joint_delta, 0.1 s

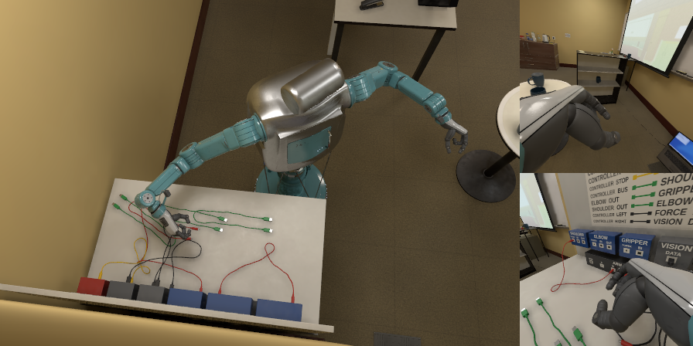R joints -25 44 71 79 99 -96 -16, 231 -591 184, 17 68 -71, 97 -24 1, 13, tips 17 27 107, 18 67 107, 7 43 74. L joints -33 46 52 120 49 -52 78, 391 559 232, 69 -33 -64, -42 -91 0, 17, tips 15 -25 124, 15 -69 125, 6 -43 74. Torso joints 380. Base. Camera 755 -426 1781, -36 11 -92, 39 92 -4

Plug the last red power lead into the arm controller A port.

R514529477371453534390501t500500500m500500500 L500500500500499500501501t500500500i500500500m499500500 B500500500
